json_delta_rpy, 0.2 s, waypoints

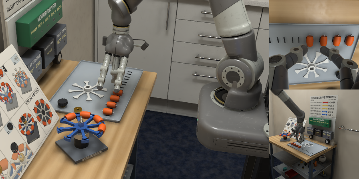R 466 -178 884, 0 10 -100, 9 99 10, 28, tips 0 -27 176, 30 124 157, 0 24 178, -30 124 157. Camera 221 1160 1640, 11 -85 -51, -99 -16 5

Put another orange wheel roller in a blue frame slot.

{"arm": {"position": {"x": 0.2, "y": -7.4, "z": -16.0}, "rotation": {"roll": -0.8, "pitch": -0.5, "yaw": 1.1}, "thumb": {"thumb_x": 0.0, "thumb_y": 0.7, "thumb_z": -0.1}, "index": {"index_x": 0.0, "index_y": 0.3, "index_z": 0.0}, "middle": {"middle_x": 0.0, "middle_y": -0.2, "middle_z": -0.1}, "ring": {"ring_x": 0.0, "ring_y": -0.4, "ring_z": 0.2}}}
